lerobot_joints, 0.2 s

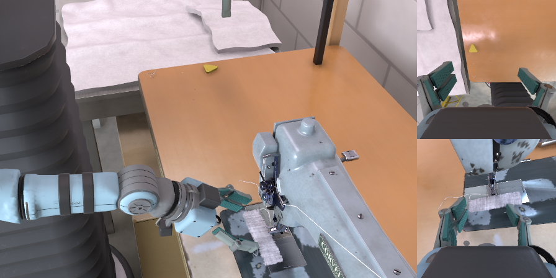R joints -3 13 85 17 -30 5, 466 -284 787, 79 2 -62, -8 -99 -14, 80. L joints 63 0 42 0 -105 0, 552 212 977, 0 0 -100, 0 -100 0, 120. Torso joints 409. Camera 269 -779 1442, 19 73 -65, 97 -25 0
{"right_j1.pos": -3.0, "right_j2.pos": 12.9, "right_j3.pos": 84.5, "right_j4.pos": 17.3, "right_j5.pos": -30.0, "right_j6.pos": 4.9, "right_grip.pos": 67, "left_j1.pos": 63.4, "left_j2.pos": 0.0, "left_j3.pos": 42.1, "left_j4.pos": -0.1, "left_j5.pos": -105.5, "left_j6.pos": 0.0, "left_grip.pos": 100, "t1.pos": 409.1}

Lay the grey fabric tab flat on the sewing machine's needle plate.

{"right_j1.pos": -2.8, "right_j2.pos": 12.8, "right_j3.pos": 84.1, "right_j4.pos": 17.5, "right_j5.pos": -29.7, "right_j6.pos": 4.6, "right_grip.pos": 67, "left_j1.pos": 63.4, "left_j2.pos": 0.0, "left_j3.pos": 42.1, "left_j4.pos": -0.1, "left_j5.pos": -105.5, "left_j6.pos": 0.0, "left_grip.pos": 100, "t1.pos": 409.1}
